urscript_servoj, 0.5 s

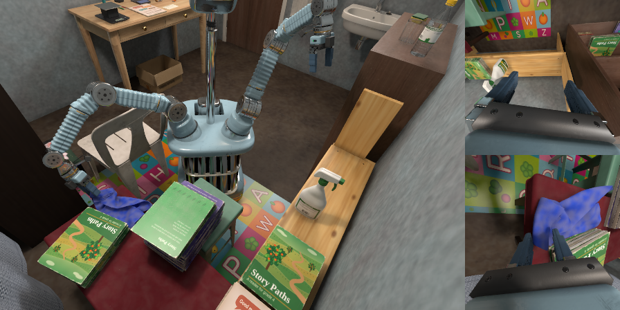R joints 60 36 13 77 5 65 -26, 429 -561 519, 19 43 -88, 42 78 47, 40. L joints -4 -27 -3 74 -33 110 10, 206 452 1010, 29 17 -94, -50 87 0, 94. Torso joints 253. Camera 1108 -86 1476, -66 14 -73, 14 99 7
servoj([1.0531, 0.6281, 0.2287, 1.3408, 0.0851, 1.1426, -0.4491]) # right
rq_move(146) # right
servoj([-0.0727, -0.4674, -0.0556, 1.2882, -0.5811, 1.9266, 0.1696]) # left
rq_move(0) # left
set_torso([0.253])

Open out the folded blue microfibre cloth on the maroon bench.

servoj([1.0627, 0.5877, 0.3115, 1.3568, -0.0369, 1.1697, -0.6694]) # right
rq_move(138) # right
